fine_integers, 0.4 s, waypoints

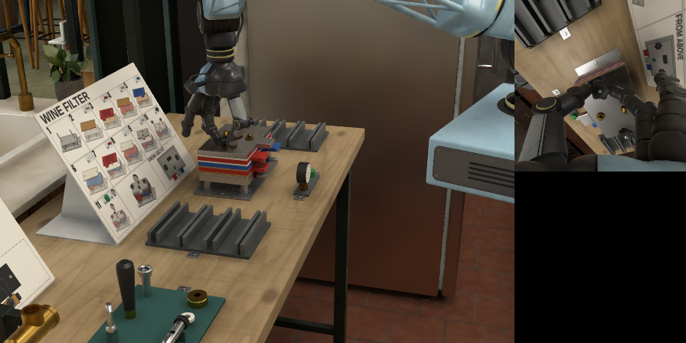R 732 43 137, 0 0 -100, 98 -18 0, 28, tips 0 -27 175, 30 99 174, 0 24 177, -30 100 175. Camera -209 1205 684, 54 -74 -39, -81 -58 -2
73214,4281,13669,-24103,-20106,-23,2834,0,-2717,17498,3034,9913,17430,0,2447,17697,-3034,9958,17474

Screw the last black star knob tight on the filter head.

73190,4113,13752,-29730,-10362,-14,1368,0,249,16213,3034,9539,17576,0,-1831,15446,-3034,9890,17512
